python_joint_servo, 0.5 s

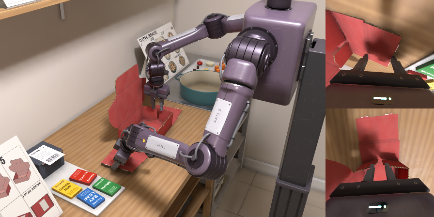R joints 73 19 -98 60 -73 -12 37, 550 -154 81, 1 -11 -99, -100 -8 -1, 30. L joints 3 36 -24 92 -31 -37 76, 522 217 33, 52 -20 -83, -9 95 -29, 67. Torso joints 909. Base. Camera -134 1123 885, 40 -78 -49, -89 -46 2
right.servo_j([1.276, 0.339, -1.717, 1.052, -1.282, -0.215, 0.639])
right.gripper.move(0.030)
left.servo_j([0.060, 0.629, -0.425, 1.597, -0.540, -0.639, 1.319])
left.gripper.move(0.067)
torso.move(0.909)
base.move(0.000, 0.000, 0.000)

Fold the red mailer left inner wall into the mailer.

right.servo_j([1.263, 0.335, -1.722, 1.038, -1.268, -0.209, 0.628])
right.gripper.move(0.032)
left.servo_j([0.079, 0.611, -0.411, 1.691, -0.616, -0.736, 1.386])
left.gripper.move(0.066)
base.move(0.000, 0.000, -0.001)
